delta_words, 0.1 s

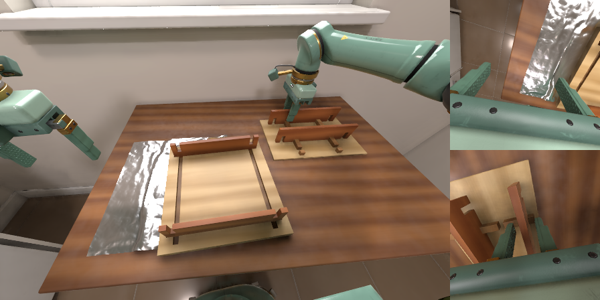R 225 327 439, 0 100 0, -8 0 100, 34. L -318 229 176, 0 100 0, 99 0 14, 110. Base. Head -10 50. Camera 375, 0 77 64, 100 0 0

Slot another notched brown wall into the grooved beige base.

R right 0 close 33 L right 0 B500500500 E501500
